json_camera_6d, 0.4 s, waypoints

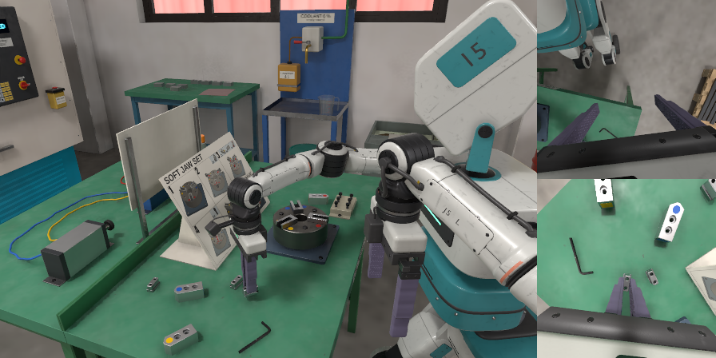R -47 265 970, 2 91 42, -39 -38 84, 13. L 200 203 661, 2 90 42, 2 42 -91, 128. Base. Camera 697, -2 -91 -42
{"right": {"position": [-0.047, 0.265, 0.970], "rotation": [-0.922, 0.182, -0.342, -0.387, -0.382, 0.839], "gripper": 0.013}, "left": {"position": [0.200, 0.203, 0.661], "rotation": [1.000, -0.027, 0.004, 0.015, 0.425, -0.905], "gripper": 0.128}, "base": [0.000, 0.000, 0.000]}

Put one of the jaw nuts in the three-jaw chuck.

{"right": {"position": [0.035, 0.144, 1.022], "rotation": [-0.998, 0.045, -0.037, -0.052, -0.421, 0.906], "gripper": 0.000}, "left": {"position": [0.200, 0.202, 0.662], "rotation": [1.000, -0.026, 0.005, 0.015, 0.424, -0.905], "gripper": 0.128}, "base": [0.000, 0.000, 0.000]}
